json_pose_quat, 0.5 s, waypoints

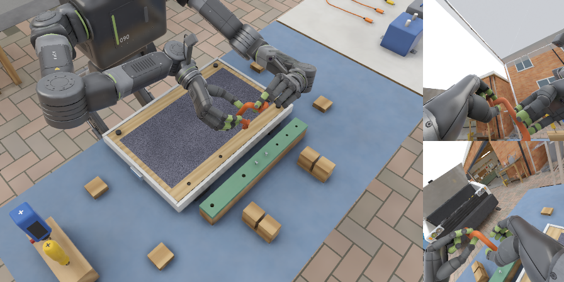R 566 -38 256, 79 53 -32, 54 -84 -6, 28, tips 15 27 123, 21 70 125, 4 72 125, -13 71 121, -28 73 109. L 610 -15 293, -3 -97 -23, -29 23 -93, 4, tips 15 -33 124, 16 -58 125, 7 -44 63, -10 -43 56, -22 -42 51. Base. Camera 925 -498 904, -42 43 -80, 71 70 0
{"right": {"position": [0.566, -0.038, 0.256], "rotation": [0.189, -0.784, -0.212, -0.551], "gripper": 0.028, "thumb": [0.015, 0.027, 0.123], "index": [0.021, 0.070, 0.125], "middle": [0.004, 0.072, 0.125], "ring": [-0.013, 0.071, 0.121], "little": [-0.028, 0.073, 0.109]}, "left": {"position": [0.610, -0.015, 0.293], "rotation": [0.104, 0.107, -0.777, 0.612], "gripper": 0.004, "thumb": [0.015, -0.033, 0.124], "index": [0.016, -0.058, 0.125], "middle": [0.007, -0.044, 0.063], "ring": [-0.010, -0.043, 0.056], "little": [-0.022, -0.042, 0.051]}, "base": [0.000, 0.000, 0.000]}

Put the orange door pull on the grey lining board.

{"right": {"position": [0.569, -0.035, 0.253], "gripper": 0.025, "thumb": [0.015, 0.029, 0.124], "index": [0.021, 0.065, 0.125], "middle": [0.004, 0.066, 0.125], "ring": [-0.013, 0.066, 0.121], "little": [-0.028, 0.068, 0.109]}, "left": {"position": [0.609, -0.015, 0.293], "gripper": 0.000, "thumb": [0.016, -0.041, 0.122], "index": [0.017, -0.052, 0.123], "middle": [0.007, -0.045, 0.064], "little": [-0.022, -0.042, 0.052]}}
